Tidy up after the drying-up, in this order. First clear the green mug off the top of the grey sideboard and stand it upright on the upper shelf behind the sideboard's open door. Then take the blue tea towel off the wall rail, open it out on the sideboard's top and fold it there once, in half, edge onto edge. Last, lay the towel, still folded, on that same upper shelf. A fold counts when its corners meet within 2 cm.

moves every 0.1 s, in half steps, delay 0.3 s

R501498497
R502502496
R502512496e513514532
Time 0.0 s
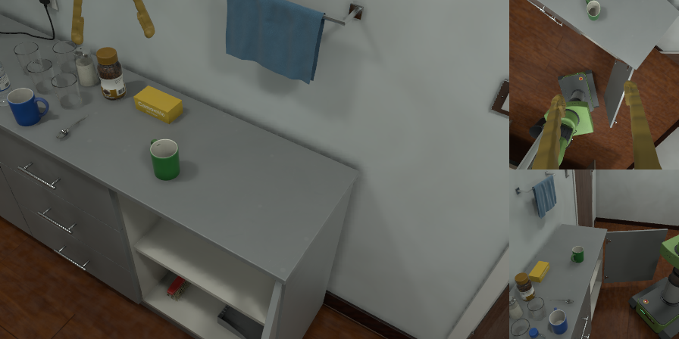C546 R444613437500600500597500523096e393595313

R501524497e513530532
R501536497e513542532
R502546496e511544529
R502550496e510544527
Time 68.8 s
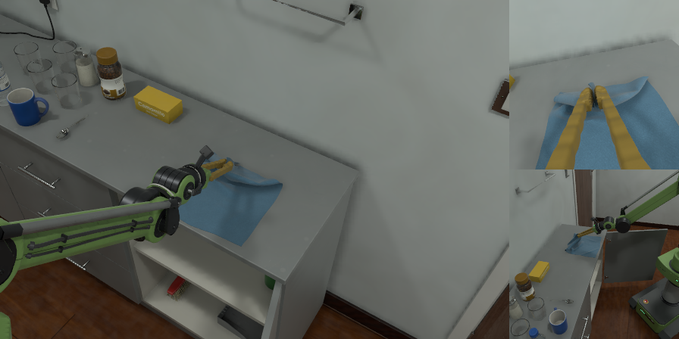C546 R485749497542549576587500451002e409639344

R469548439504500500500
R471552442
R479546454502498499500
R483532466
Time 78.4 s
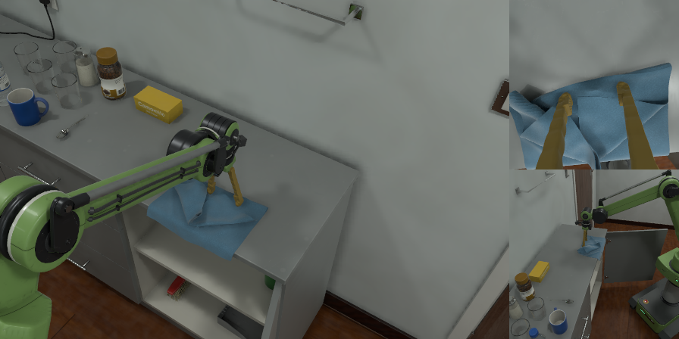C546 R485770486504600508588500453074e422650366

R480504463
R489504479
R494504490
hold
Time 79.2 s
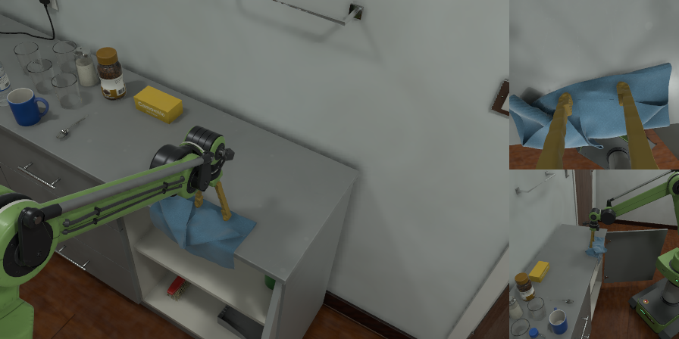C546 R478770475504600508587500451074e417644356

hold
hold
hold
R491504482
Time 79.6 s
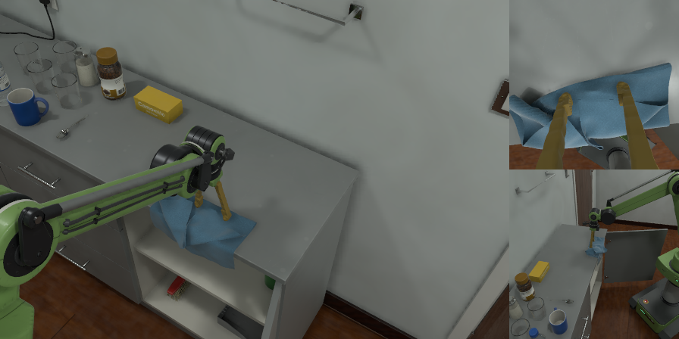C546 R478770475504600508587500451074e417644356

R482504467500502500500
R471504454
R470504452500502500500
R470504452
R477504460
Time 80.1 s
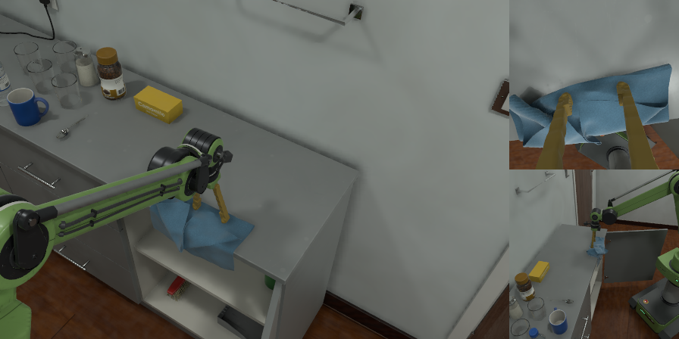C546 R476770472504600508587500451074e415643353

R485504476
hold
hold
hold
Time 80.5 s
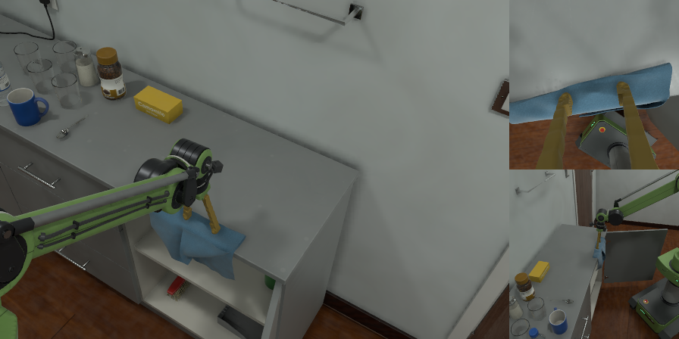C546 R471770463505600508587500450074e411640346

hold
hold
hold
hold
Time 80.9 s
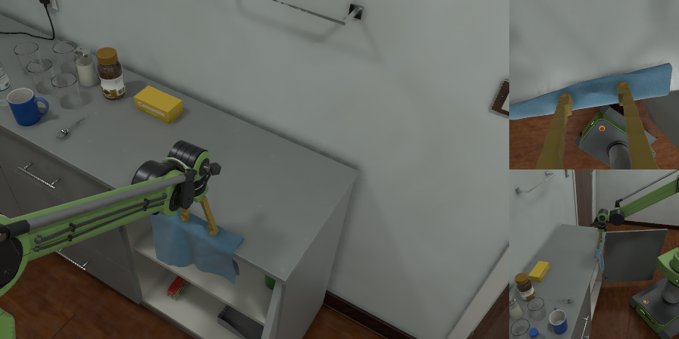C546 R470770462504600508587500450074e411639345

hold
R508504509
R516504523
R524504539502500499500
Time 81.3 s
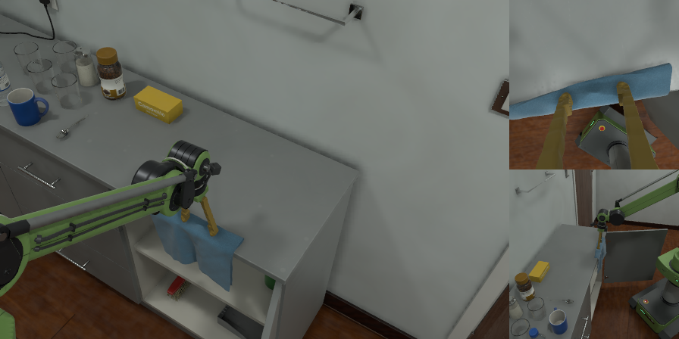C546 R470770462504600508587500450074e411639345

R530504548
R534504554503502498500
R538504557
R538504557503500498500
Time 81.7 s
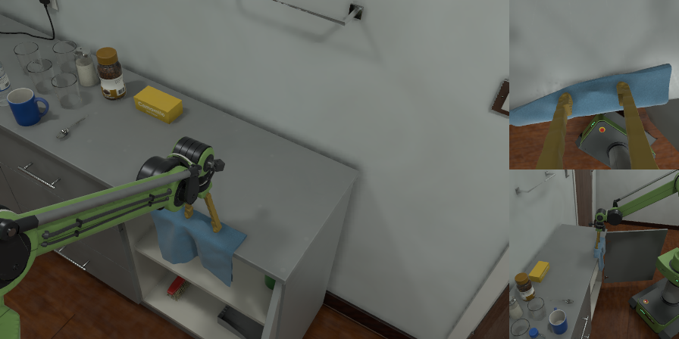C546 R473770466504600508587500450074e413641349

R536504558
R536504558
R537504559503500498500
R538504557
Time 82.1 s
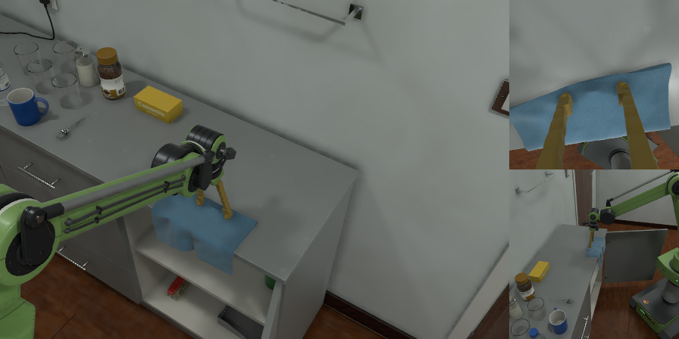C546 R480770478505600509586500450074e418645357

R538504557503500498500
R538504557503500498500
R536504558
R535504556503500498500
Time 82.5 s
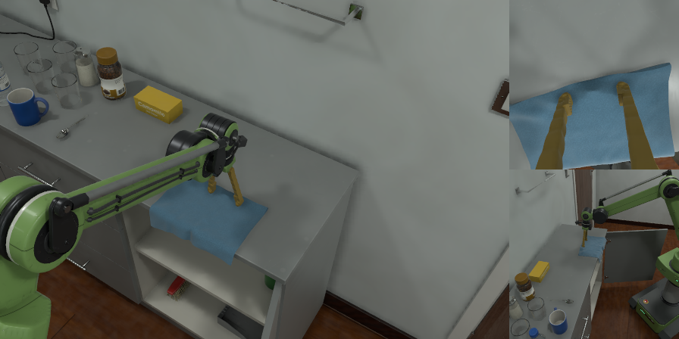C546 R487770490505599509586500450074e423651366

R533504550
R527504540503500498500
R521504530
R511504517503500498500
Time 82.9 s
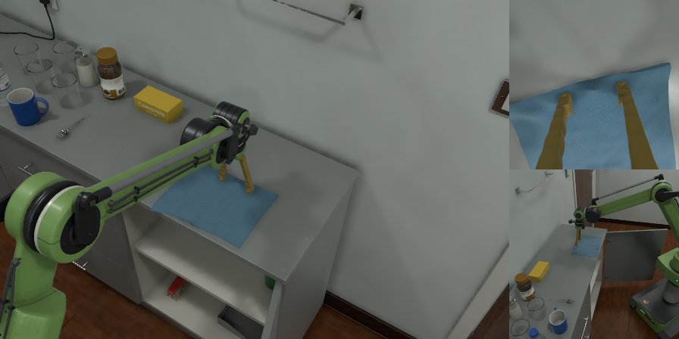C546 R494770501506599510587500450074e428657375

R506504506
hold
hold
R503486501
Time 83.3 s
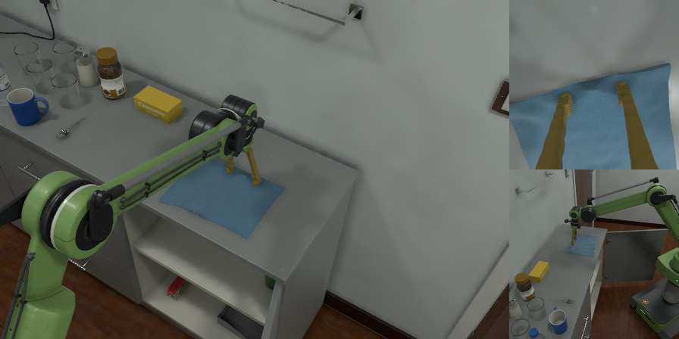C546 R498770508506599511587500450074e431661379

R502468499500500500497
R495454492
R487448482498502501491
R472446463497502502500
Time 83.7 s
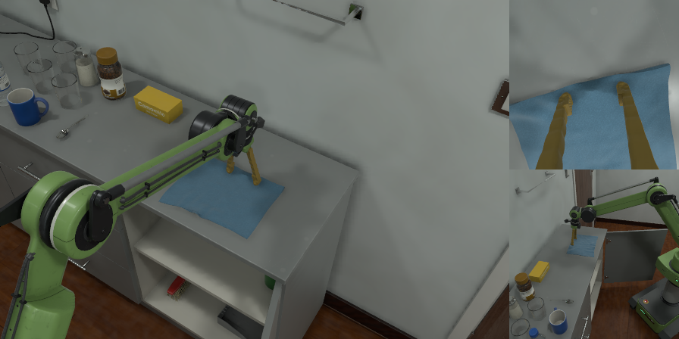C546 R498769508507599512587500450074e430661379

R461446444493502504490
R452444434492502505500
R451446432492502505488
R451446432490502506500
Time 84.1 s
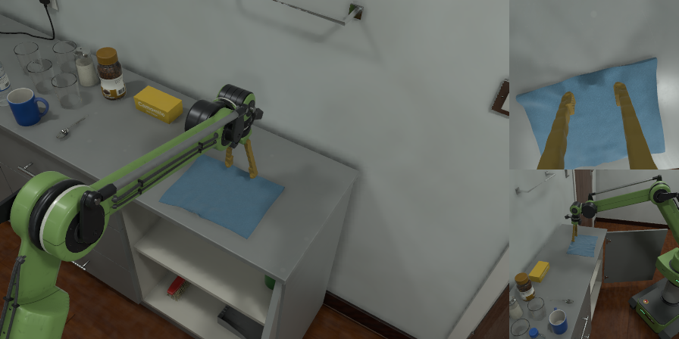C546 R496759505506599510586500449065e427657374

R453450435490502506493
R462460451492502505500
R474470462
R488486481498500504500
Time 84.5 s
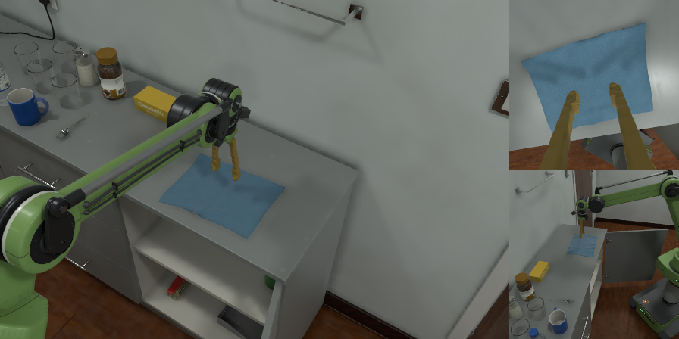C546 R485748490503600504585500448049e420648363

R495494492
R501498497498500501500
R501498497
R499500498500500500496
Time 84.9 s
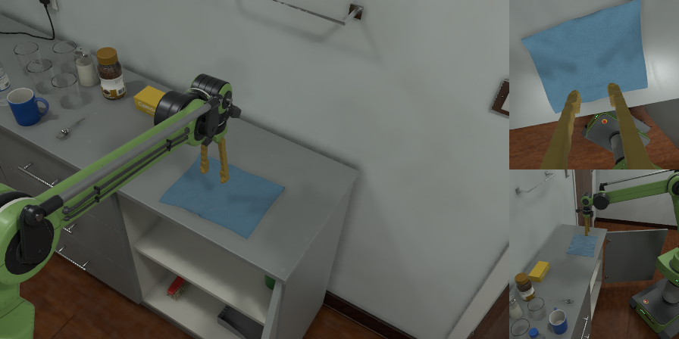C546 R479742483500600501585500447045e417644357

R487506498
R469512496500500500490
R450522496
R436528495500500500492
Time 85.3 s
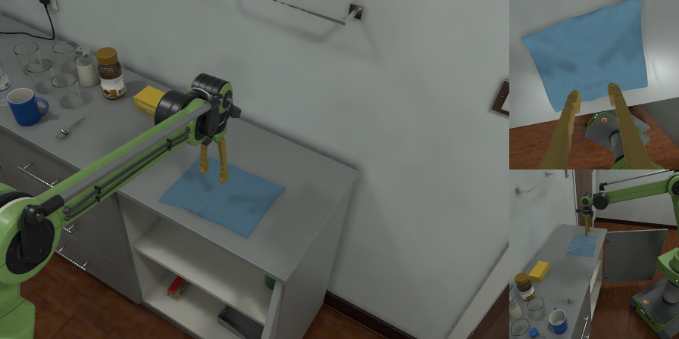C546 R479742483500600500585500447045e417645357

R430530497
R427530496500500500492
R426530494
R427532496501500502492
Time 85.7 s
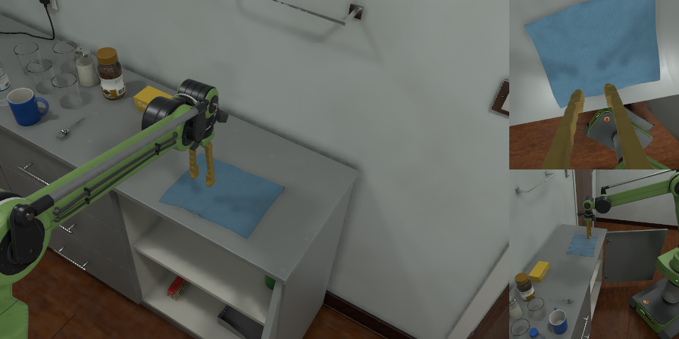C546 R469747482500600500585500447031e413643355

R429532495
R433528495499500503495
R446522496
R463516497
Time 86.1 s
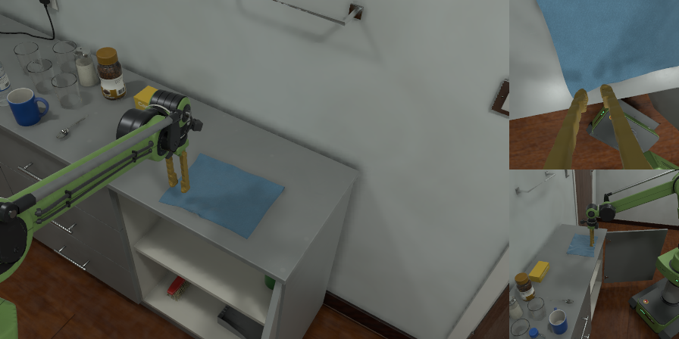C546 R454754481501600500585499447019e408642353

R480506498
R493500497
hold
hold
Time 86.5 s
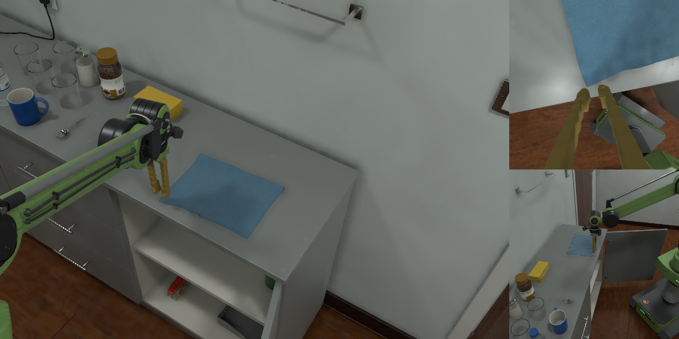C546 R442759481500600500585500447014e405641353

R503502501507500496497
R504506502514500492495
R505508504520500487500
R507510507525500484500
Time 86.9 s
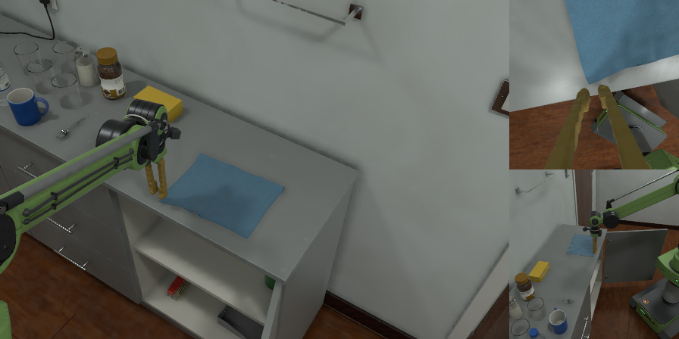C546 R441759481500600500585500447014e405641353

R506510506529500482500
R506512506527500483492
R505512504524500485500
R503510505519500488500
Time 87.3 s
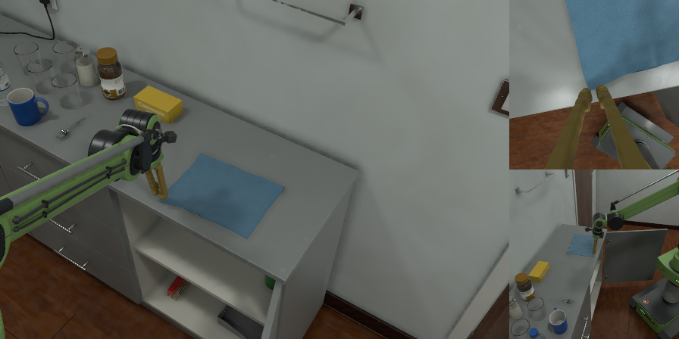C546 R442762482508599513585500447008e403639347

R503512501512500493500
R503516501
R502518499502500499500
R501516497
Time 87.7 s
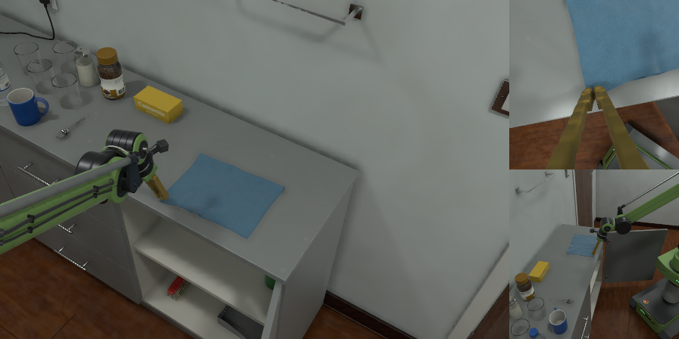C546 R443764484518594530585500447000e400637342

R501508497
hold
hold
R504498502
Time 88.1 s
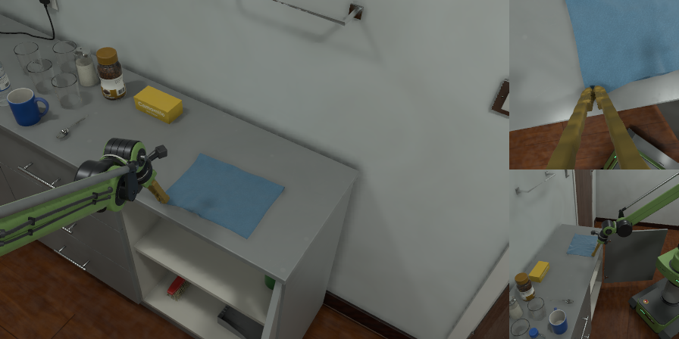C546 R443768484520593532585500447000e401638343

R505498508
R506500513
R506500513
R507498512
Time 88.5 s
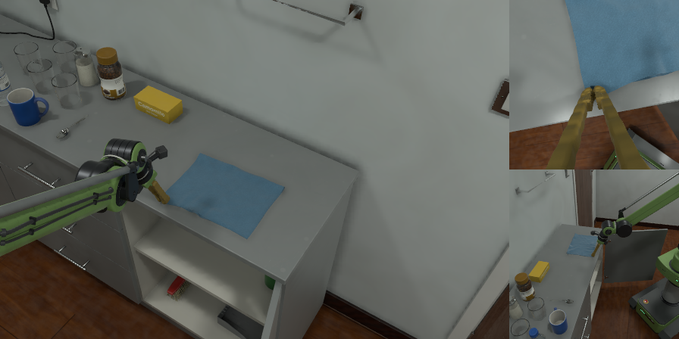C546 R443769484520593532585500447000e401638344

R506498510
hold
hold
hold
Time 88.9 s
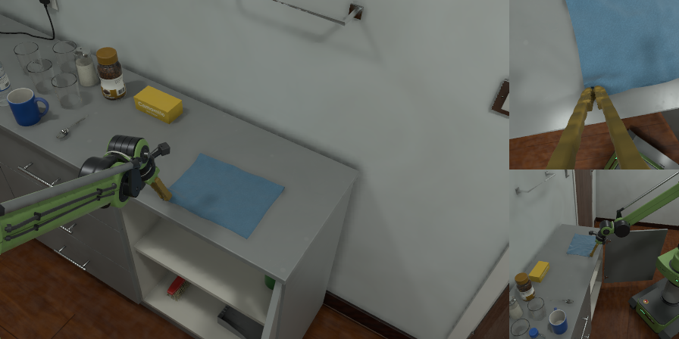C546 R445769487520593532585500447000e402638346

R502500499
R502494499
R502482499
R499472498
R498468501
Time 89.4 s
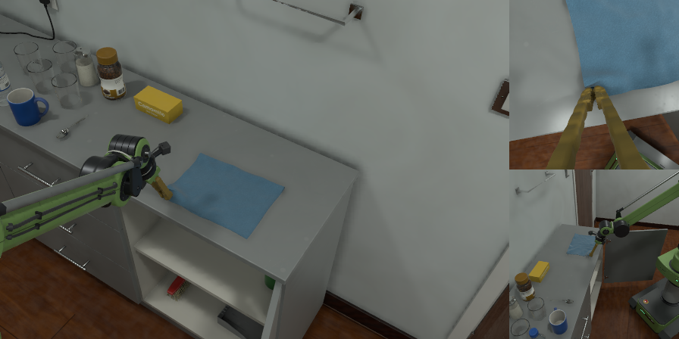C546 R445769488520593532585500447000e402639347

R491468508495500503500
R480468517490500506500
R469468526485500510500
R465468531484500512500
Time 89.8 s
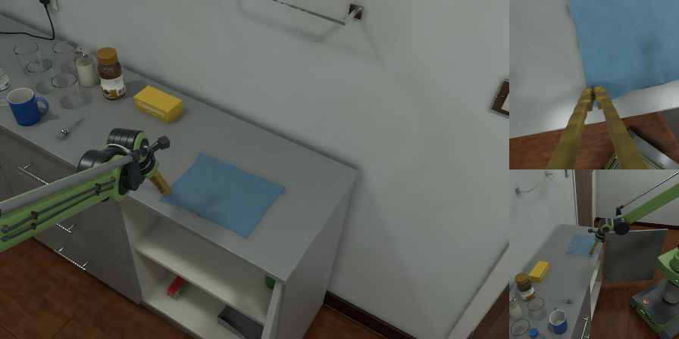C546 R444764488520593531585500447000e401638345

R464470529484500512500
R472474522486500508500
R482482516490500506500
R493490507
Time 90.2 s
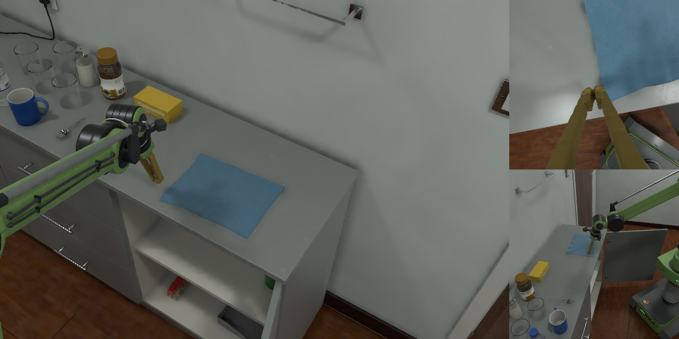C546 R438757494513597521585500447000e401639349

hold
hold
hold
R512508485506494499510
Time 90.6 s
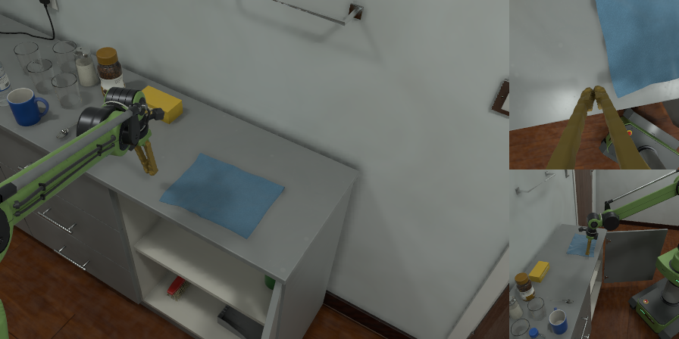C546 R434754497509599514585500447000e402641355

R524516471511488495517
R535522457516484492500
R539528457518484491525
R540530454518484491500
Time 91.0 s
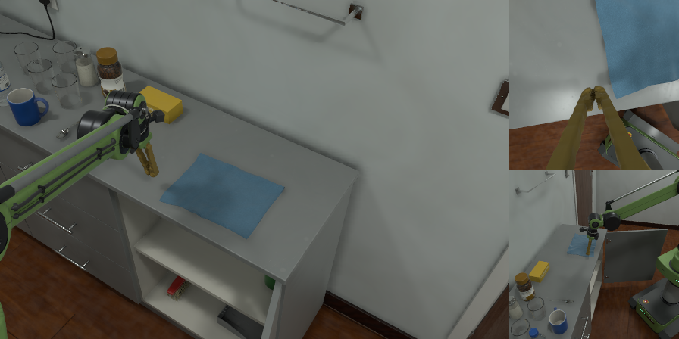C546 R436756495510598517586500450000e402641353

R536528459515484490510
R524526471510488494500
R514526484505494497500
R506526494
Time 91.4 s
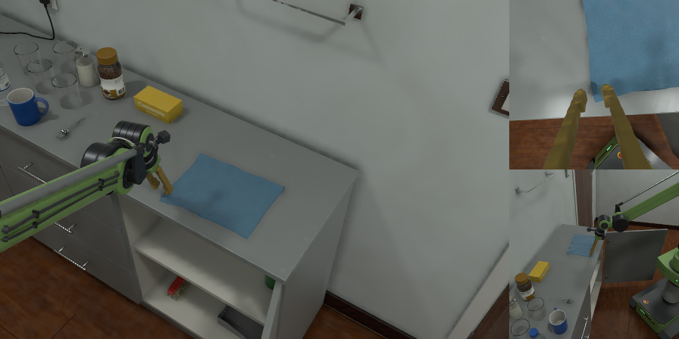C546 R444762486513594531592501460026e401638344

R501522497
hold
R501502497
R502502499
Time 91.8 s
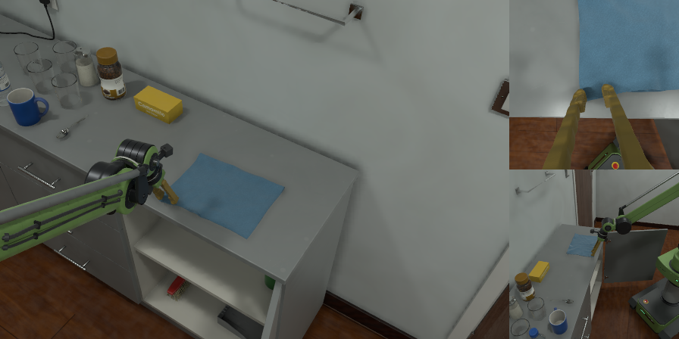C546 R446768484513593535593500464027e402637342

hold
R500500500500500500490
R500502500500500500490
R502502499500500500490
R502500499500500500490
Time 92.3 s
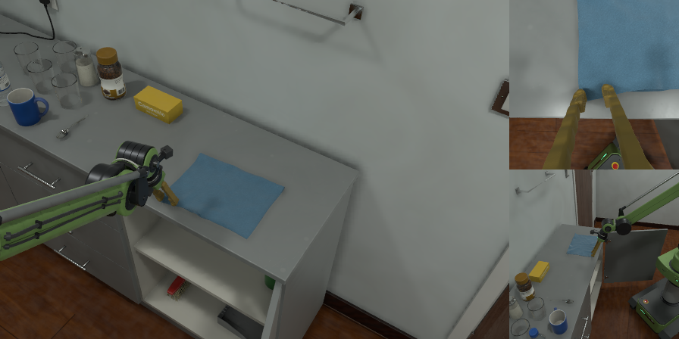C546 R446769483514593535593500464026e402638343

R500500500501500502491
R500502500501500502492
R501500497500500500495
hold
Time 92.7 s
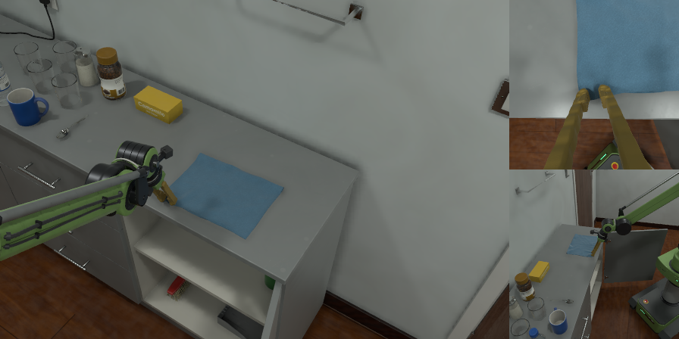C546 R446769484514593535593500464014e402638343

hold
R500500500
hold
hold
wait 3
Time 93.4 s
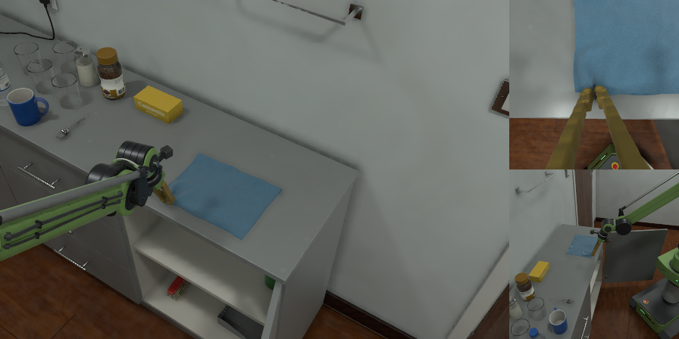C546 R446769484514593535593500464002e402638343

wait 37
R503494505
R507486512
R508480516
R507478515
R508480514
R508482514
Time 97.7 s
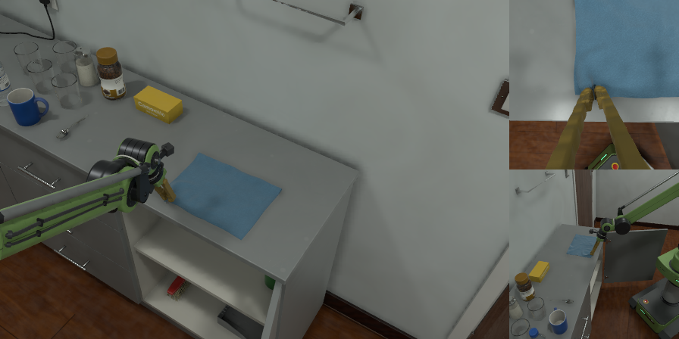C546 R447767485514593535593500464002e403638343

hold
hold
R502496499
hold
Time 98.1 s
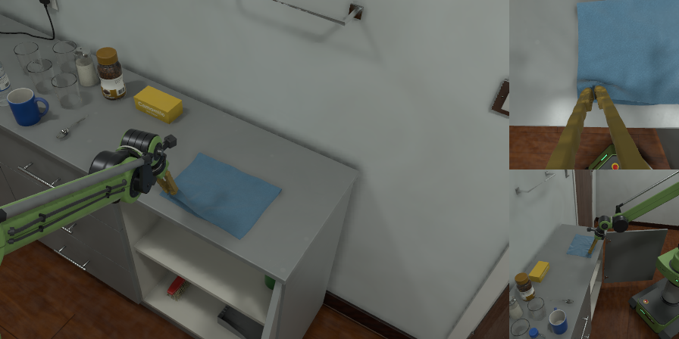C546 R448764489513593535593500464002e403638344

hold
hold
hold
R501498497
